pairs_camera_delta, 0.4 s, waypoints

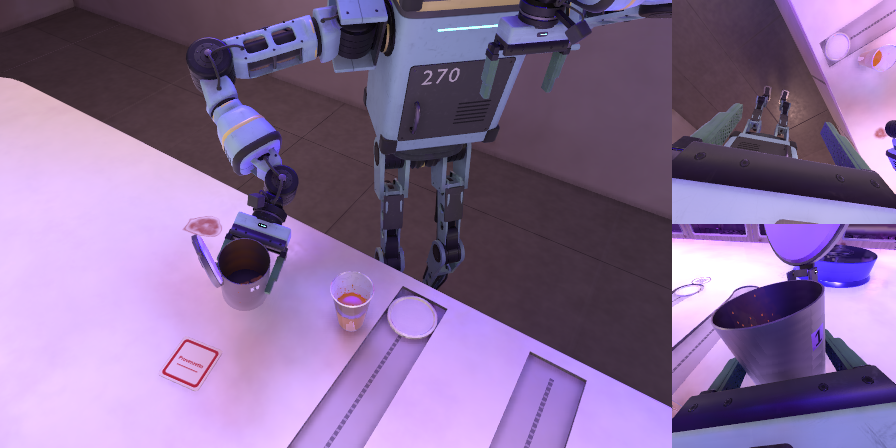R -179 106 895, -31 89 -33, -95 -32 2, 93. L 328 -248 838, 0 70 71, -98 13 -13, 110. Camera 857, 0 -70 -71

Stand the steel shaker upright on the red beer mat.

R: position x=-40 y=+36 z=-21 rotation rx=-6.2 ry=+4.1 rz=-0.7 grip=-10 | L: position x=+0 y=-1 z=-1
